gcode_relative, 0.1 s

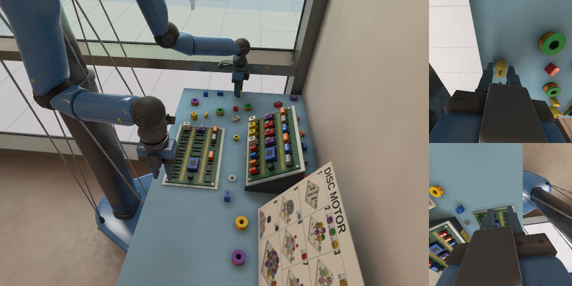R 255 -277 167, 0 0 -100, -100 1 0, 30. L 454 355 30, 0 0 -100, -21 -98 0, 32. Base. Camera 452 -717 761, -8 69 -72, 99 10 0

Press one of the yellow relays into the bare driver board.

T2 G91 G1 X0.0 Y0.0 Z0.0 A0.0 B0.0 C0.0 S0.0
